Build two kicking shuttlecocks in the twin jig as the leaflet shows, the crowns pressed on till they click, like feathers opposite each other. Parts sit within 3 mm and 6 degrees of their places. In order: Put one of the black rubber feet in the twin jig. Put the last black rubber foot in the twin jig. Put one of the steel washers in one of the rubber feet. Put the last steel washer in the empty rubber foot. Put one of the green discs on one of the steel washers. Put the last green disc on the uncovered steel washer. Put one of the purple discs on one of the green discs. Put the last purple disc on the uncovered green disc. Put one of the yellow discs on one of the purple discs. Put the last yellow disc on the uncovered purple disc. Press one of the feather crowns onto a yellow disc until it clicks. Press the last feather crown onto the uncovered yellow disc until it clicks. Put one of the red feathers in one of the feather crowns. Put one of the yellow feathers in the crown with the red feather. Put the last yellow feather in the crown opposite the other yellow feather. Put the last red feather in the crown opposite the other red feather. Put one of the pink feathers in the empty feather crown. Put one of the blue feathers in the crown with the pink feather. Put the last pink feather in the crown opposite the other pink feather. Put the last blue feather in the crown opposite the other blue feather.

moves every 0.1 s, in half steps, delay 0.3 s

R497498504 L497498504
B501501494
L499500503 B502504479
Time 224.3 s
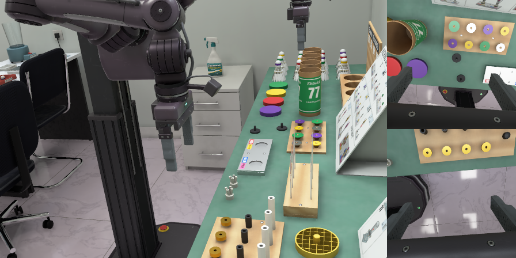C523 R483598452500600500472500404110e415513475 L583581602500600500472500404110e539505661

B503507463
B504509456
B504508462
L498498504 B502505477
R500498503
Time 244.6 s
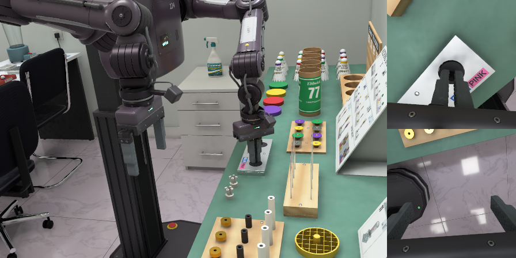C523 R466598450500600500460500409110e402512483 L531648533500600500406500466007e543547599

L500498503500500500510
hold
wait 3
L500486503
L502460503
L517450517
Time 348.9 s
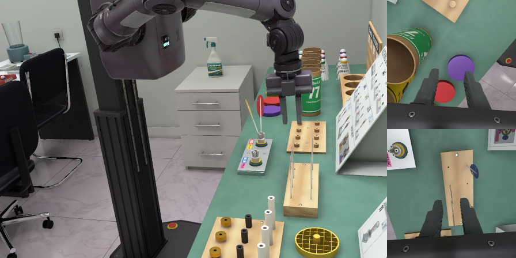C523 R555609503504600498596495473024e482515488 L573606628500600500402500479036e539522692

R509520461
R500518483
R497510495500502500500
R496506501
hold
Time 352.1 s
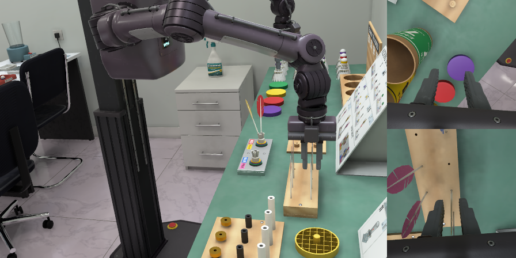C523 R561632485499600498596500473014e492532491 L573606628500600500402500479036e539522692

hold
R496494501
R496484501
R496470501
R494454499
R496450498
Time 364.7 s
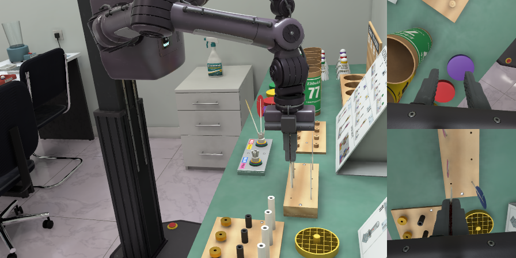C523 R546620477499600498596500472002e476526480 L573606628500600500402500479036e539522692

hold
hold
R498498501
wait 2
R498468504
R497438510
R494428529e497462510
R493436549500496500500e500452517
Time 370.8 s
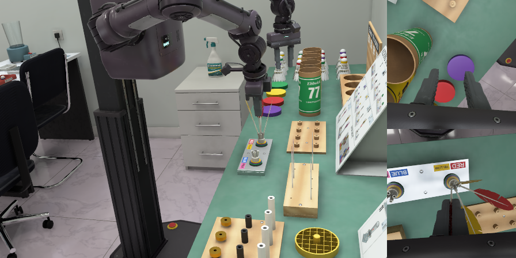C523 R539621558506598520528479594002e490520493 L573606628500600500402500479036e539522692

R498506501
R498508501
R497508502
R496506501
R497502500
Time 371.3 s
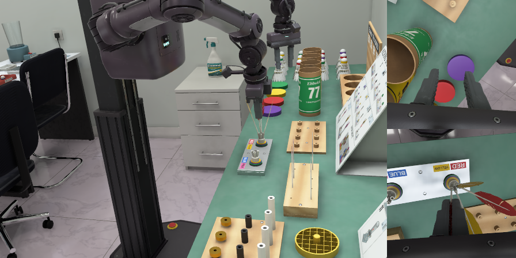C523 R539623558506598520528479594002e491522493 L573606628500600500402500479036e539522692

hold
hold
hold
hold
hold
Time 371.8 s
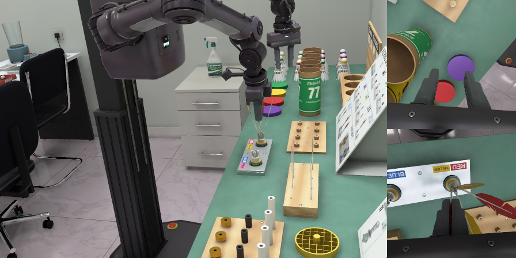C523 R539625558506598520528479594002e492523493 L573606628500600500402500479036e539522692

hold
hold
hold
hold
hold
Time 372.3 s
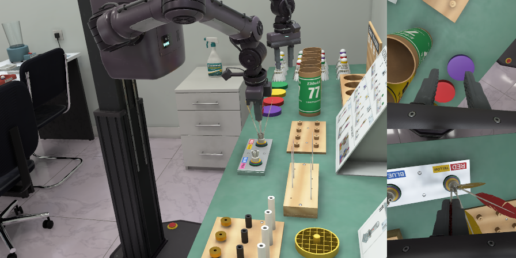C523 R539625558506598520528479594002e492523493 L573606628500600500402500479036e539522692

hold
hold
hold
R497498500500500500522
hold
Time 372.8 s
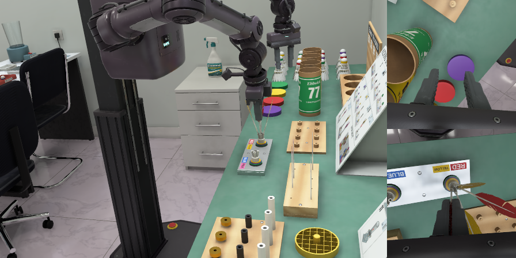C523 R539625558506598520528479594002e492523493 L573606628500600500402500479036e539522692

hold
hold
hold
hold
hold
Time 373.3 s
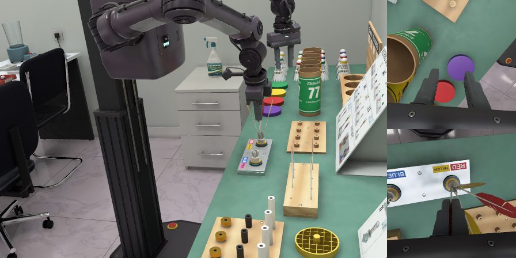C523 R539625558506598520528479594002e492522493 L573606628500600500402500479036e539522692

hold
R498496497
R498474494
R497450490
R494428482
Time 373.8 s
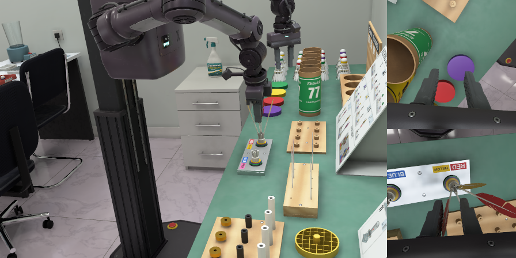C523 R539625558506598520528479594024e492522493 L573606628500600500402500479036e539522692

R494416475500502500500
R502434464500512503500
R507462455498526504500e479482491
R512486445496544505500e485492493
R516500437496556508500
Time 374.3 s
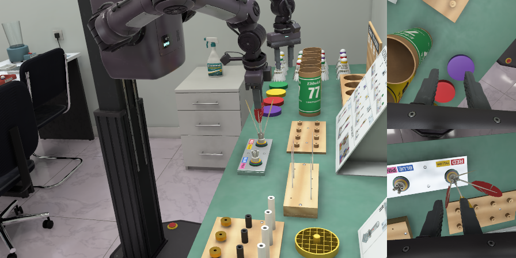C523 R539610554507598520528479594024e485515490 L573606628500600500402500479036e539522692

R516506432496560508500
R516508430493560507500
R518508428493560507500
R518510428495562506500
R512510427496562508500
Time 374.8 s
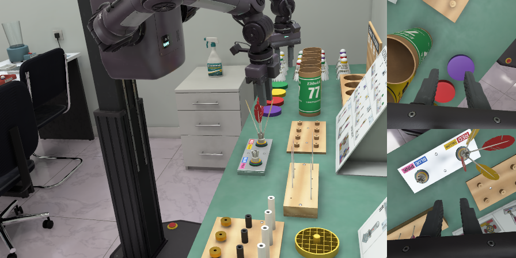C523 R543606539508599514566485573024e480514487 L573606628500600500402500479036e539522692

R509508427496560508500e506506501
R511506426493560507500
R515506425493560507500
R518506428495558506500
R518504436495554506500
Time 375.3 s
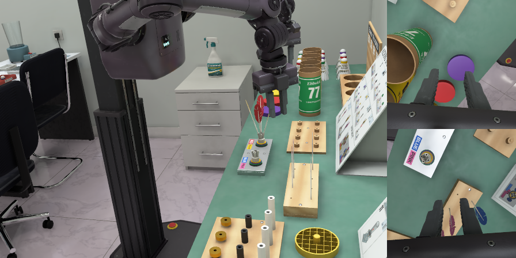C523 R548608519505600505597494524024e479517485 L573606628500600500402500479036e539522692

R511514457496536505500
R503524480498514501500
R498520494499504498500
R497510500
R498504501
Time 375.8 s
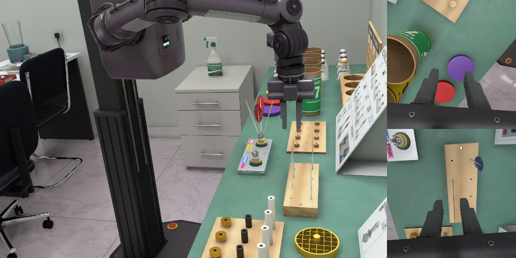C523 R553611501499600499597501474024e483521486 L573606628500600500402500479036e539522692

hold
hold
hold
hold
hold
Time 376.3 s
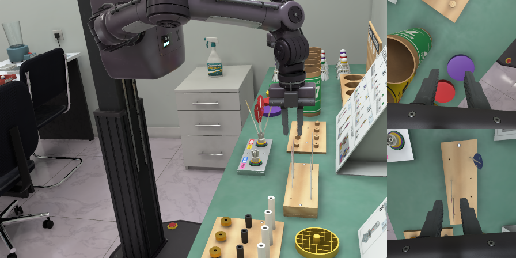C523 R553614500500600498596500472024e484523486 L573606628500600500402500479036e539522692

R496498501
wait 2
R497522500
R497546500
R499560498
R500560497500500500500e519528509
R497548500e517520510
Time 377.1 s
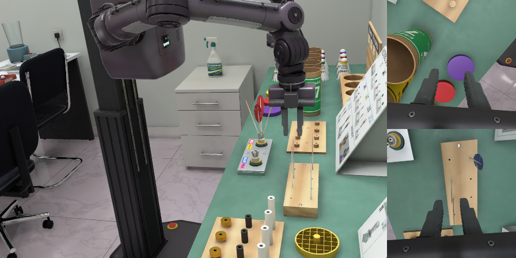C523 R553616501500600498596500472024e484524486 L573606628500600500402500479036e539522692

R496530501
R496516501
R496510501
hold
hold
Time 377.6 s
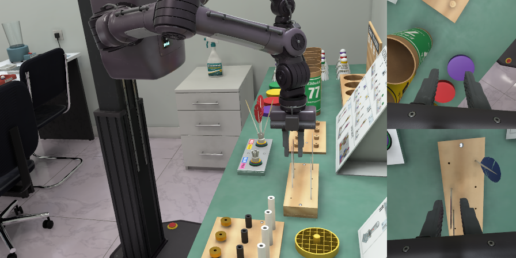C523 R553630500499600498596500472024e487530487 L573606628500600500402500479036e539522692

R497498500500500500476
hold
hold
hold
hold
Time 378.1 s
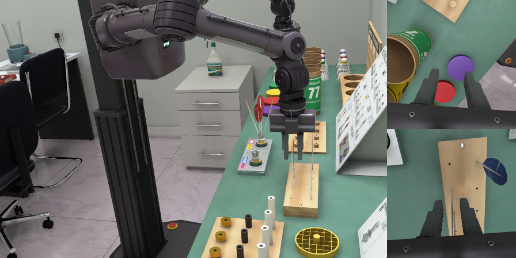C523 R553632500499600498596500472024e487531487 L573606628500600500402500479036e539522692

hold
R497498500
R496490498
R496478498
R496460498
R499446498
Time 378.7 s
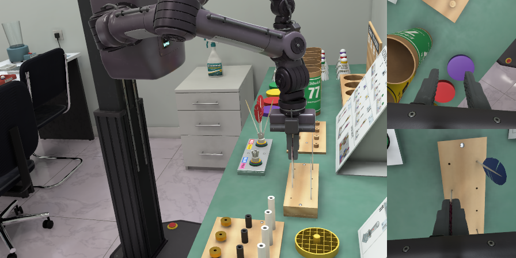C523 R553631500499600498596500472001e487531487 L573606628500600500402500479036e539522692

R497448500
R497462502
R497480502
hold
R497498500
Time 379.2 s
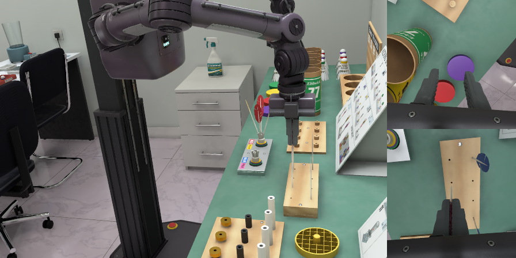C523 R553620500500600498596500472001e485526486 L573606628500600500402500479036e539522692

hold
R497498502
R484496516499500496500
R469492532498500494500
R455492547499500491500
R444492560499500488500e470492482
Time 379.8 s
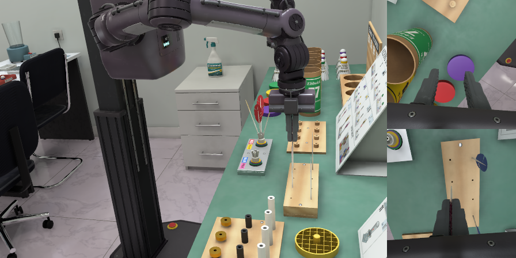C523 R553618501499600498596500472001e484524486 L573606628500600500402500479036e539522692

R438492569499500488500
R438488571499500488500
R440486570497500490500
R443484568497500490500
R448490564499500488500
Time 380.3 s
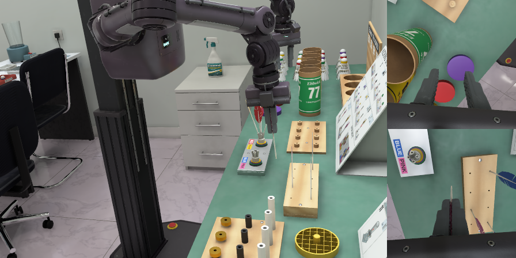C523 R540616515509600496596491472001e476522480 L573605628500600500402500479036e539522692

R453500558500500490500e511496509
R474514536499500496500
R494524509
R500522497
R498512497
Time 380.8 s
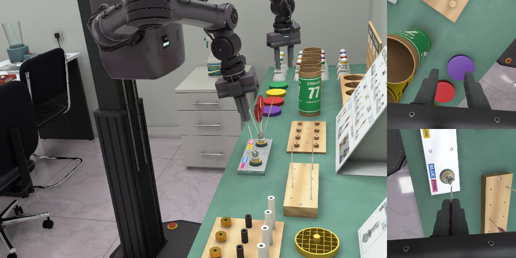C523 R526614533519598494594480473001e474521480 L573606628500600500402500479036e539522692

hold
hold
hold
hold
R499500498
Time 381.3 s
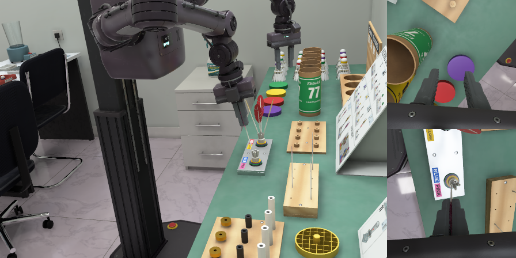C523 R525618534519598494594480473001e476523480 L573606628500600500402500479036e539522692

hold
hold
R499500498
hold
R497500500
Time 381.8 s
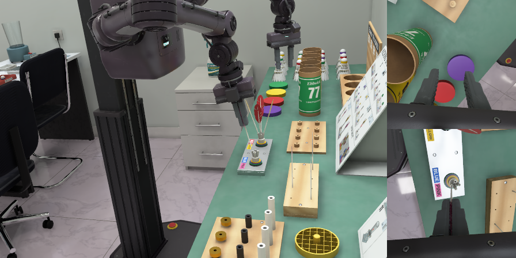C523 R525618534519598494594480473001e476523480 L573606628500600500402500479036e539522692

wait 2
R497500500
R496504498
R499506498
R500506500
R499506498
R499508498
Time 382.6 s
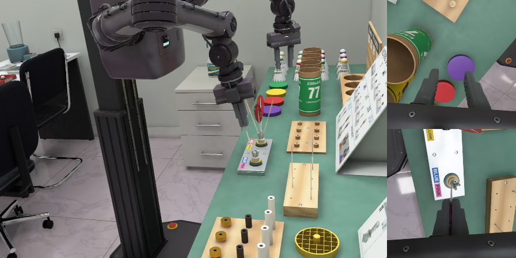C523 R525619534519598494594480473001e476524480 L573606628500600500402500479036e539522692

R499508498
R499508498
R500508500
R500508500
R500508500
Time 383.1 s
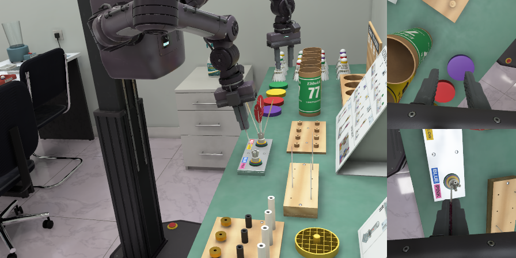C523 R526621534519598494594480473001e477525480 L573606628500600500402500479036e539522692

R502508499
R500506497
hold
R497500500
hold
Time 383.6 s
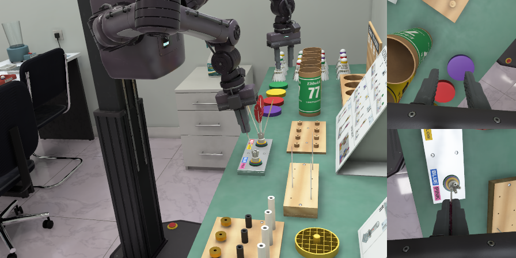C523 R527624534519598494594480473001e478527480 L573606628500600500402500479036e539522692

hold
hold
hold
hold
R497500500500500500523
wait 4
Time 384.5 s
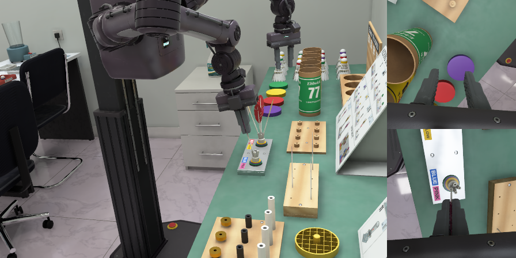C523 R527624534519598494594480473001e478527480 L573606628500600500402500479036e539522692

hold
R497494500
R491472501
R487446502
R487420499e473458497
